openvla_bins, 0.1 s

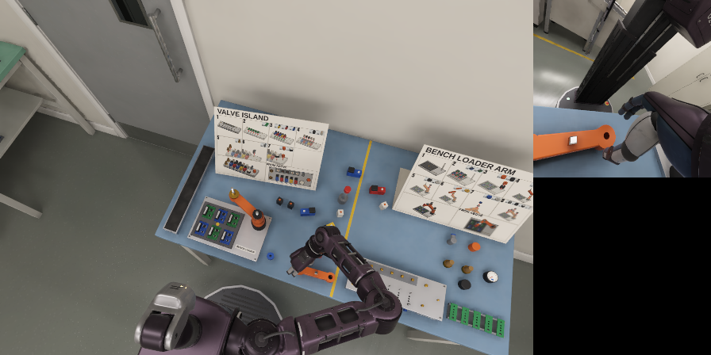R 121 314 1159, 3 41 91, -83 52 -20, 56, tips 13 5 104, 20 73 105, 5 74 105, -8 34 56, -18 33 50. Base. Camera 2076, -3 -41 -91

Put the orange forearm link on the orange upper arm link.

128 130 131 128 128 128 175 128 128 128 128 128 128 128 128 128 128 128 128 128 128 128 128 128 128
